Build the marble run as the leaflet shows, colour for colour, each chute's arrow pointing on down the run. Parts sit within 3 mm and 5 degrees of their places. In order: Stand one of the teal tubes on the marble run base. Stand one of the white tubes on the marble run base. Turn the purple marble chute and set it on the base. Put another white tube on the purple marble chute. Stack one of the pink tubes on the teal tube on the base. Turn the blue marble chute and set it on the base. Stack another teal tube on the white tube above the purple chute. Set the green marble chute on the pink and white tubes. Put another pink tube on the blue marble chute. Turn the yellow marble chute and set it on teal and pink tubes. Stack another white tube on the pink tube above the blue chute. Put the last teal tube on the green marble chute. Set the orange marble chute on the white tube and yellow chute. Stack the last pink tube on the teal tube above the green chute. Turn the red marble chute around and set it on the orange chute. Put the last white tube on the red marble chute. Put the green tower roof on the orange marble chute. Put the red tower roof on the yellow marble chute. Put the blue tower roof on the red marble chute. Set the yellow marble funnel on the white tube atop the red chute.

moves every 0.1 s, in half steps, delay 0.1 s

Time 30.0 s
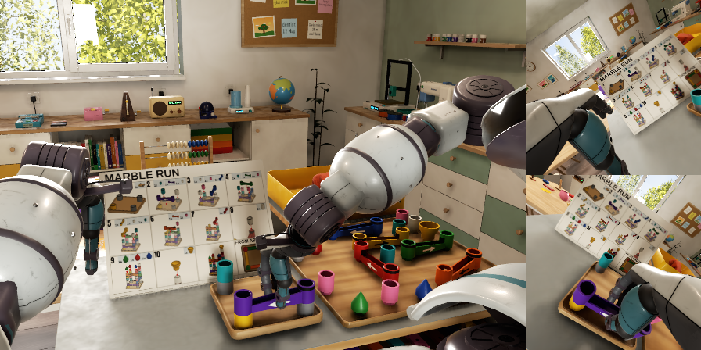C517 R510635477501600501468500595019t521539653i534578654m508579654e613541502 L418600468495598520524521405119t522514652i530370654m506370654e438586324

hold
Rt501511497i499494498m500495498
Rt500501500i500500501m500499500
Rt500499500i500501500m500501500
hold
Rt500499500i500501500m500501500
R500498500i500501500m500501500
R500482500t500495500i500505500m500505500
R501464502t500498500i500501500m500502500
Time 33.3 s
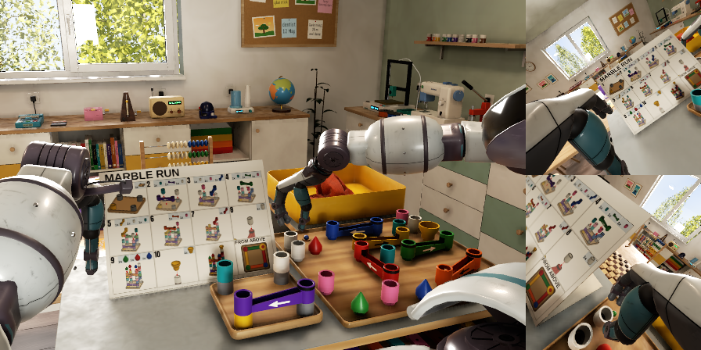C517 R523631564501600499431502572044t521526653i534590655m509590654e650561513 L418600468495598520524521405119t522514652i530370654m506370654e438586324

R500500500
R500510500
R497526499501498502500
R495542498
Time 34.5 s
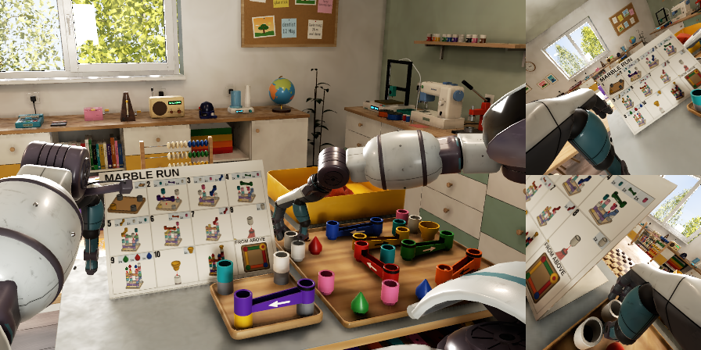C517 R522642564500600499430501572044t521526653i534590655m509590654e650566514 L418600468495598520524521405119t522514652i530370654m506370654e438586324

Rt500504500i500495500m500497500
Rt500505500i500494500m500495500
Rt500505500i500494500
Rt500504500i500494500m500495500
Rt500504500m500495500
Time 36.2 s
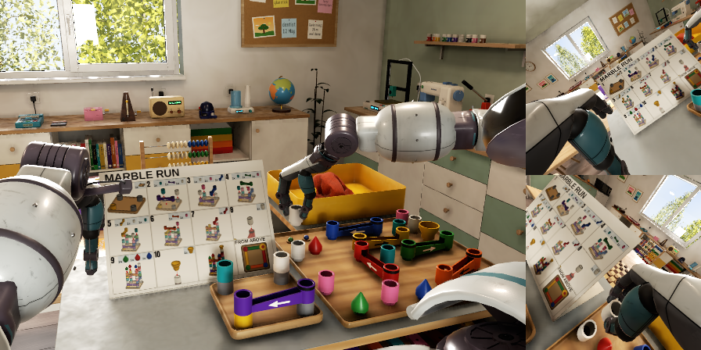C517 R525619554500600500428500569028t521533653i534581654m508582654e655555512 L418600468495598520524521405119t522514652i530370654m506370654e438586324

R521478375499482498500t501519495m500491497e546480490
R510486371499480498500t501518495e529482492
R499490370497480499500m500492497e512484494
R484490373497478499500e495482496
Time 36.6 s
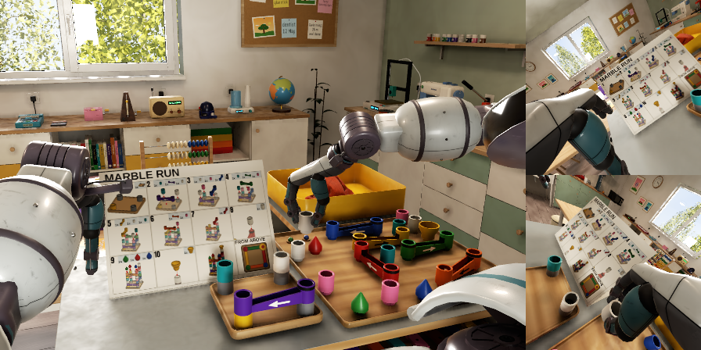C517 R529614529500600501420500560028t521533653i534581654m508582654e665551509 L418600468495598521524521405119t522514652i530370654m506370654e438586324

R474492376496478497500e477484498
R460490379496476497500e460484500
R448490381497478499500e446482501
R435490387500478500500e428480499
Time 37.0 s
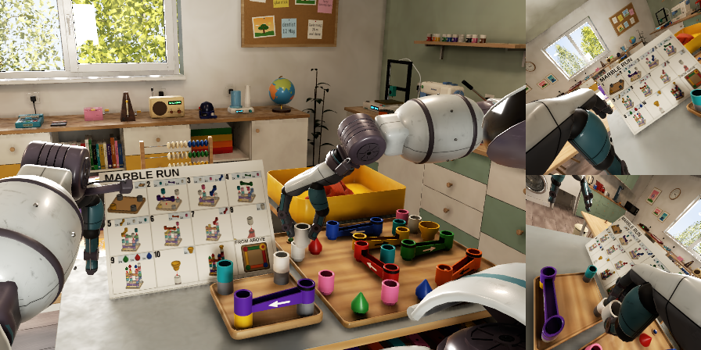C517 R524612507501600500413501549028t521533653i534581654m508582654e661547509 L418600468495598520524521405119t522514652i530370654m506370654e438586324

R425492394499480498500e411484498
R416492402497480499500e403486496
R410496409498482501500e399488491
R413500423498486501500e402494489
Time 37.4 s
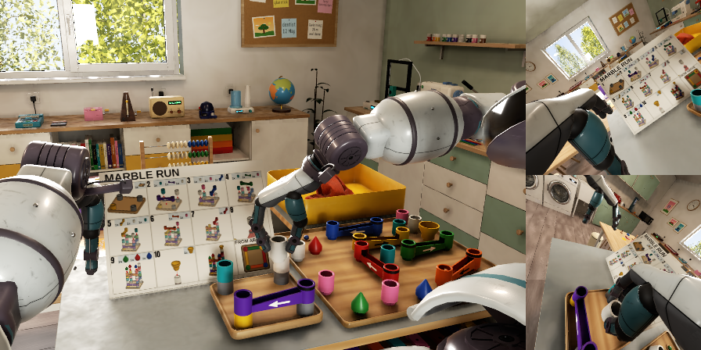C517 R508610484502600500406502534028t521533653i534580654m508582654e644544508 L418600468495598520524521405119t522514652i530370654m506370654e438586324

R422504436500490500500e413498488
R442508458501492502500e436500490
R464516474
R484512490499498503500
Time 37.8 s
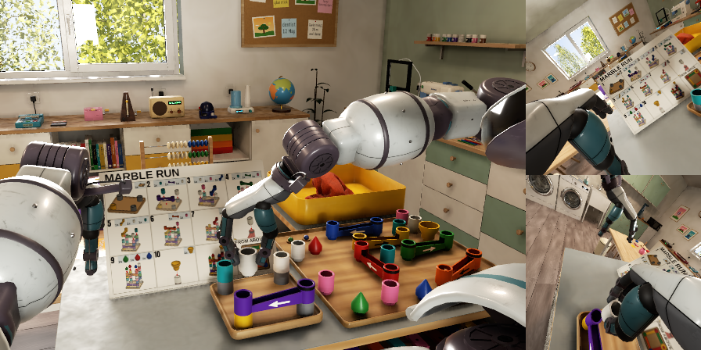C517 R493611472502600501404502528028t521533653i534581654m508582654e626542506 L418600468495598520524521405119t522514652i530370654m506370654e438586324

hold
hold
hold
hold
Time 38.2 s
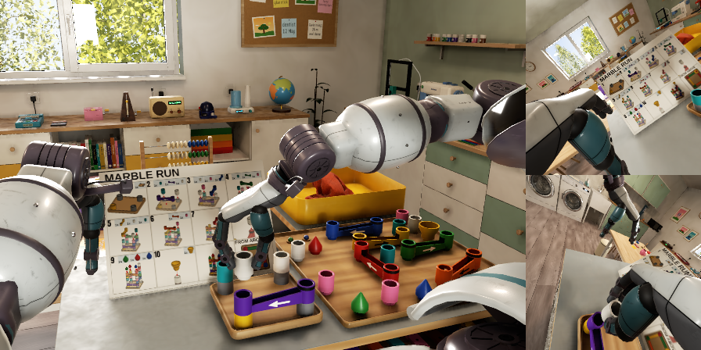C517 R492612472501600500404501527028t521533653i534581654m508582654e624543506 L418600468495598520524521405119t522514652i530370654m506370654e438586324

R499518494
R497534490
R497544490
R498536496
R502526499e496510502
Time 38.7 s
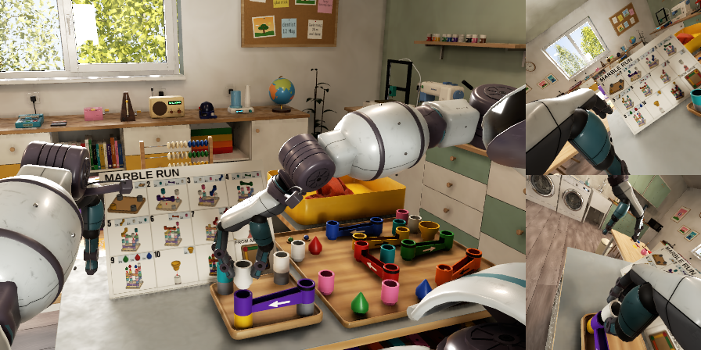C517 R492618470501600500404501527028t521533653i534581654m508582654e623546506 L418600468495598520524521405119t522514652i530370654m506370654e438586324

R500516500e497500499
R500512500
R499512498
R500510500
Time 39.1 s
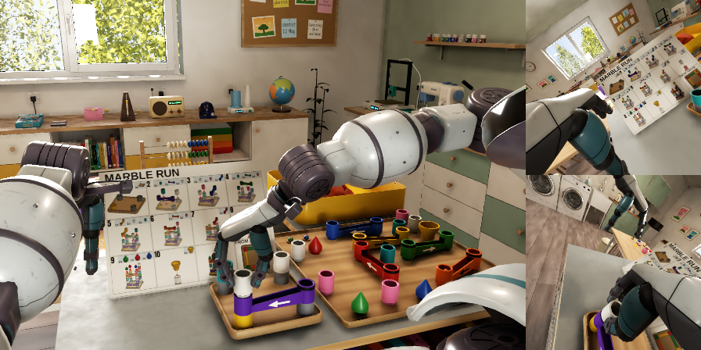C517 R492622470501600500404501527028t521533653i534581654m508582654e622547507 L418600468495598521524521405119t522514652i530370654m506370654e438586324

R500508500
hold
hold
hold
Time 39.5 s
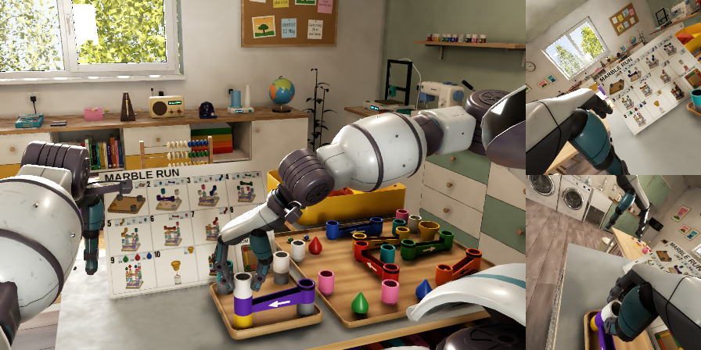C517 R492623470501600500404501527028t521533653i534580654m508582654e622548507 L418600468495598520524521405119t522514652i530370654m506370654e438586324

R500502500
hold
R500504500
hold
hold
R500500500
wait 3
R500502500t500511498i499494499m500495499
R499504498t500502500i500499500m500499500
Rt500499500i500501500m500501500
hold
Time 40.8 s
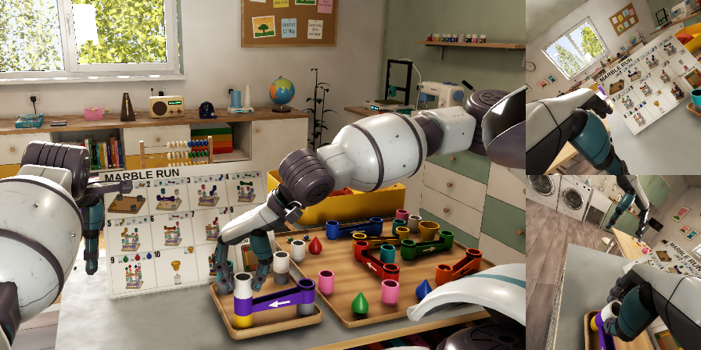C517 R492623470501600500404501527029t521532653i534581655m508583654e622548507 L418600468495598521524521405119t522514652i530370654m506370654e438586324

R500504500t500500499i500501500m500501500
R500500500t500499500i500501500m500501500
R500480500t500496500i500504500m500504500
R505460502t501494500i500509500m500507500
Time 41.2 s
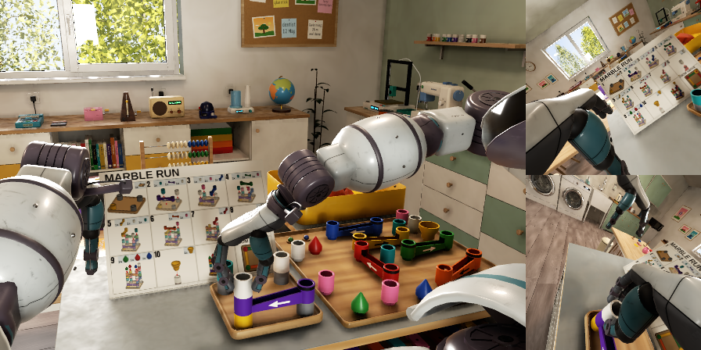C517 R492624470501600500404501527032t521531653i534582655m508584654e622549507 L418600468495598520524521405119t522514652i530370654m506370654e438586324

R522444507i500507500m501506500e529468496
R546444515t500498500m501502500
R579460527
R609484536e615500513
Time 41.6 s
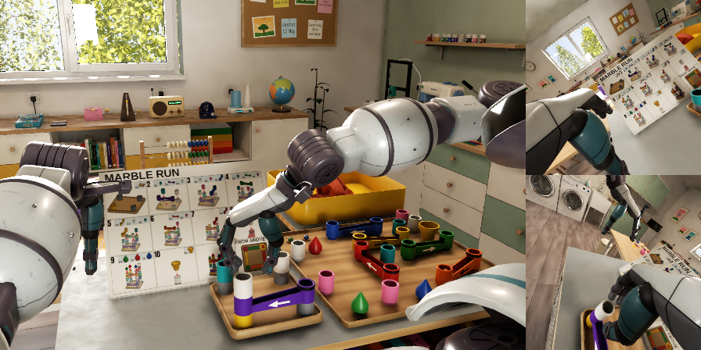C517 R498613472501600500404500527045t521525653i534590655m509591654e628544507 L418600468495598521524521405119t522514652i530370654m506370654e438586324

R627506542e634510512
R632516542e641518506
R634524541e644528500
R632526542e649534493
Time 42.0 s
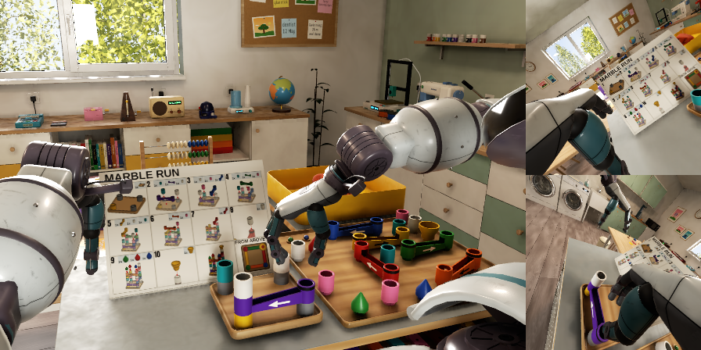C517 R523614479500600500404500527044t521526653i534590655m509590654e653545509 L418600468495598521524521405119t522514652i530370654m506370654e438586324

R633526544e648536482
R633526544e648542473
R635526543e647544463
R632530542e643546454
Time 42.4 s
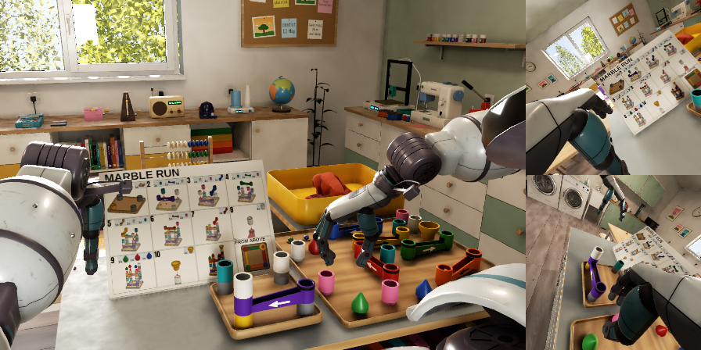C517 R549619488500600500404500527044t521526653i534590655m509590654e683553506 L418600468495598521524521405119t522514652i530370654m506370654e438586324

R619534538
R600540532
R567542522
R537538515
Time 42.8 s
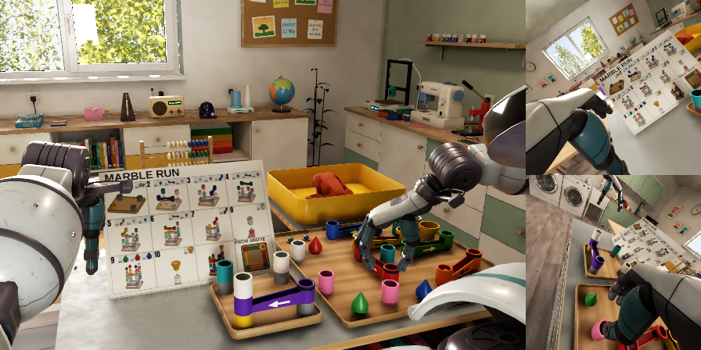C517 R572626494500600500404500527044t521526653i534590655m509590654e709563496 L418600468495598521524521405119t522514652i530370654m506370654e438586324

R513524504
hold
hold
hold
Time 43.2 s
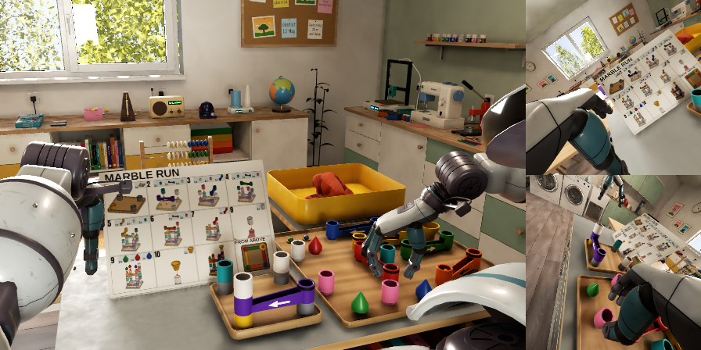C517 R575630495500600499404501527044t521526653i534590655m509590654e714567494 L418600468495598520524521405119t522514652i530370654m506370654e438586324

hold
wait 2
R501498502
hold
hold
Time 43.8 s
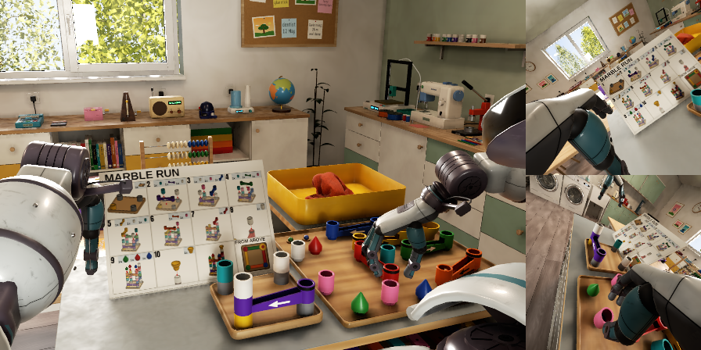C517 R575630496501600499404501527044t521526653i534590655m509590654e714567494 L418600468495598520524521405119t522514652i530370654m506370654e438586324

hold
R498518501
R499536503e493508504
R499550503e496510505
R501548502
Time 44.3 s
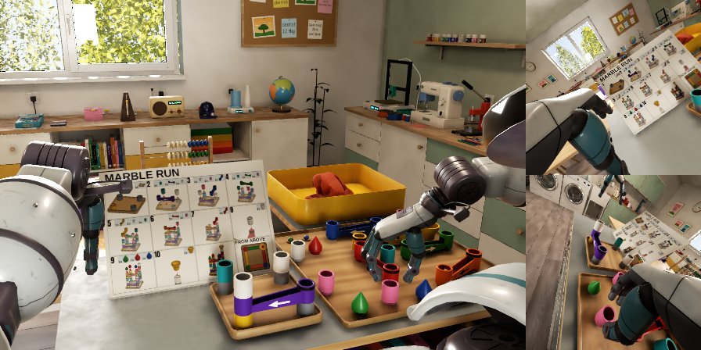C517 R575633496501600499404501527044t521526653i534590655m509590654e713567494 L418600468495598520524521405119t522514652i530370654m506370654e438586324

R500538500
R500526500
hold
hold
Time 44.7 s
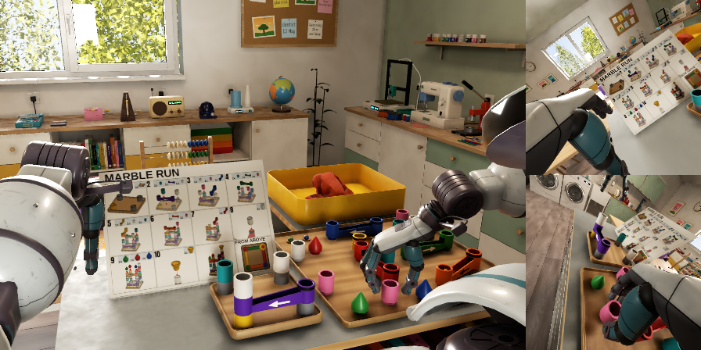C517 R575641496501600499404501527044t521526653i534590655m509590654e713570495 L418600468495598520524521405119t522514652i530370654m506370654e438586324

R500500500
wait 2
R501500497t500504500i500496500m500497500
R501500497499502498500t500505500i500493500m500494500
Ri500495500m500496500
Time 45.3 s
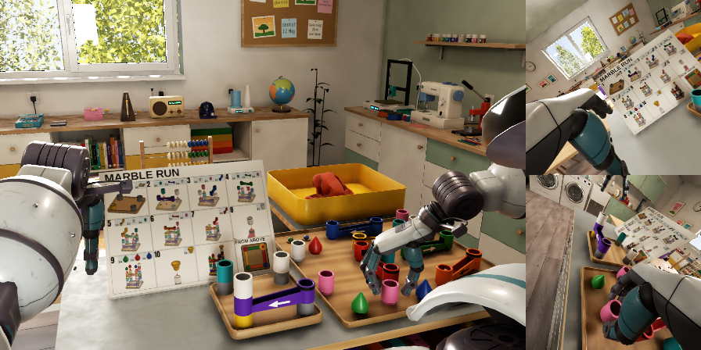C517 R575642496501600499404501527040t521528653i534588655m509588654e713570495 L418600468495598520524521405119t522514652i530370654m506370654e438586324

Rt500504500i500495500m500496500
Ri500495500m500496500
Rt500503500m500496500
Rt500505499i499497499m500499499
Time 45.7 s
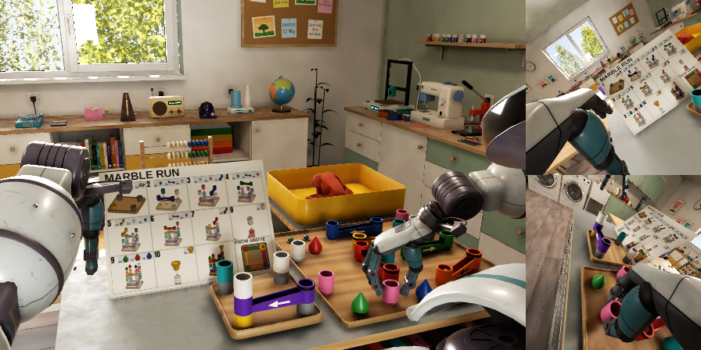C517 R575642496501600499404502528032t521531653i534583655m509584654e713570495 L418600468495598520524521405119t522514652i530370654m506370654e438586324

R500498500t502518495i498493497m499494497
R496482500t503529491i498487496m499489495
R487464500t503528491i498486496m499488496
R462448504500504500500t503528491i498485496m500487495e466466517
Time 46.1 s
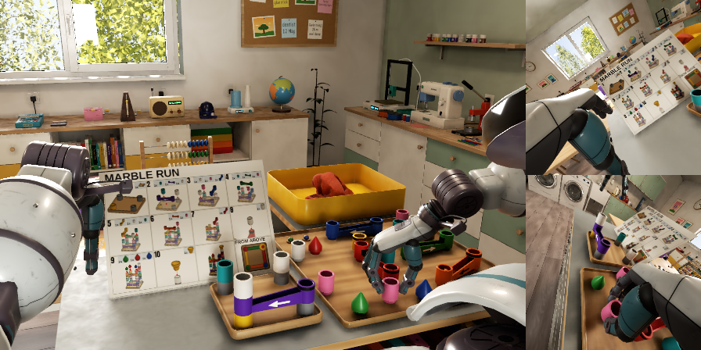C517 R574639496501600499404502528027t522534652i534582654m508583653e713570495 L418600468495598520524521405119t522514652i530370654m506370654e438586324

R436444506500508500500t502529491i498484495m500485495
R406444510500512500500t502528491m500486495
R390454509500516500500t502526492i498486496m500487496e384456546
R381462509500520500500t502524493i498487496m500488496e372456543
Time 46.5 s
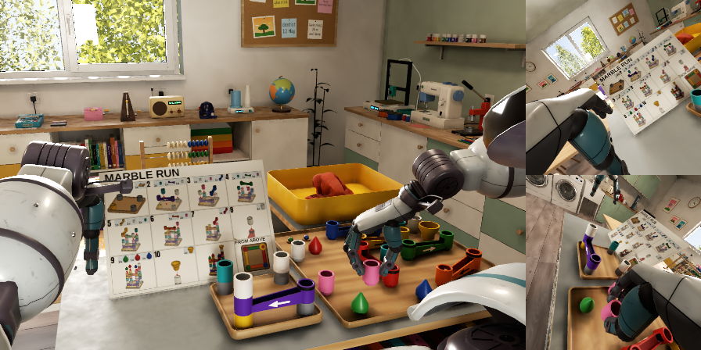C517 R560629497501600499406502534027t522534652i534581654m509582654e701563501 L418600468495598520524521405119t522514652i530370654m506370654e438586324

R379466510501520502500t501521494i498488497m499489496e367456535
R379470510501522502500t501520494i498489497m499490496
R379470510503524501500t501519495i498490497m500491497
R381472509503524501500t501518495m500491497e367466512
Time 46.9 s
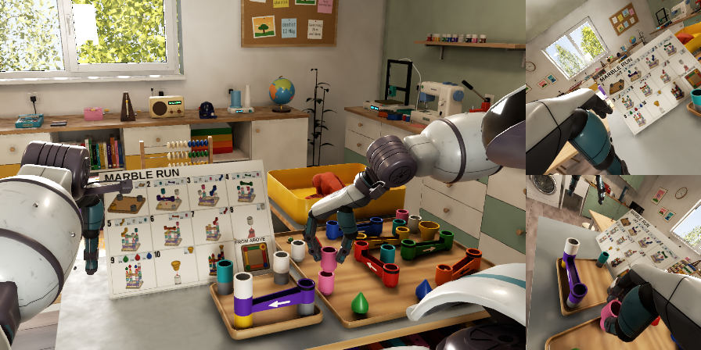C517 R536622500502600498412502547027t522534652i535581654m508582654e675554508 L418600468495598520524521405119t522514652i530370654m506370654e438586324

R379472510503522501500e369466504
R379472510501522502500e370470497
R379470510501522502500e372476492
R379470510503522501500e371480485
